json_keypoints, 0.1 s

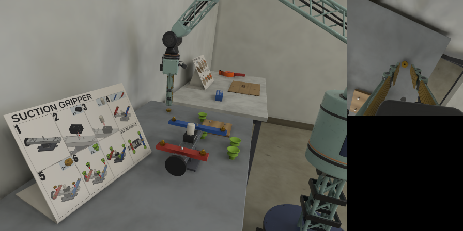R -23 -904 72, 1 1 -100, -97 -25 -1, 41. Base. Camera 1178 -485 500, -88 -28 -38, -33 94 6
{"arm": {"points": [-24.7, -905.5, 191.6, 6.3, -896.3, 72.1, -53.1, -911.8, 71.2]}, "base": [0.0, 0.0, 0.000]}

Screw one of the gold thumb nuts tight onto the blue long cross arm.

{"arm": {"points": [-22.1, -904.1, 189.5, 7.9, -896.3, 69.6, -51.6, -911.8, 69.5]}, "base": [0.0, 0.1, 0.000]}
